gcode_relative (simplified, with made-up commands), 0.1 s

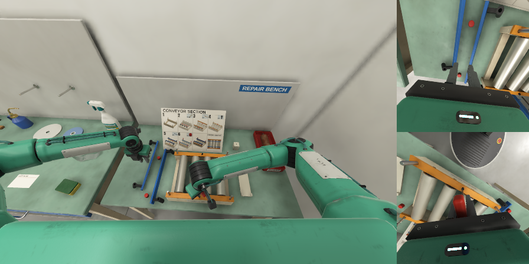R 321 -7 1028, 1 0 -100, -60 80 0, 15. L 485 289 1032, 1 -1 -100, -7 -100 1, 24. Base. Camera 133 1 1675, 65 -1 -76, -1 -100 0

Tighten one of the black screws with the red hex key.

T1 G91 G1 X0.1 Y-0.1 Z0.8 A0.0 B0.0 C12.6 S0.0
